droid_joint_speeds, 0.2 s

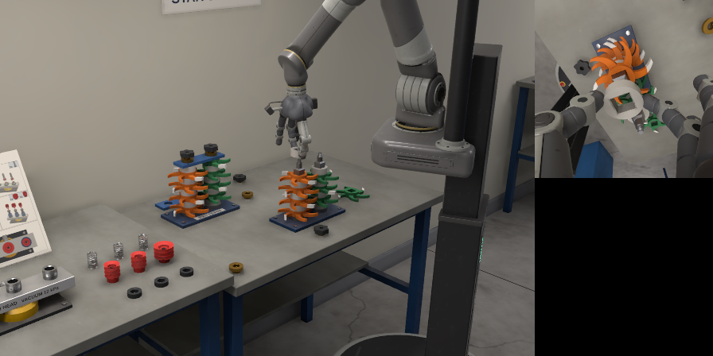R joints -72 24 -68 135 16 49 20, 412 46 249, -3 -7 -100, 64 -77 3, 46, tips 0 -37 176, 30 95 177, 0 33 178, -30 99 175. Torso joints 865. Base. Camera -224 1956 903, 34 -87 -35, -93 -36 1

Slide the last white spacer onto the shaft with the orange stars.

[-0.04, -0.02, -0.02, 0.04, 0.00, -0.04, 0.02, 0.79, 0.000, 0.000, 0.000, 0.000, 0.000, 0.000, 0.000, 0.000, 0.000, 0.000, 0.000, 0.000, 0.000, 0.000, 0.000, 0.00]
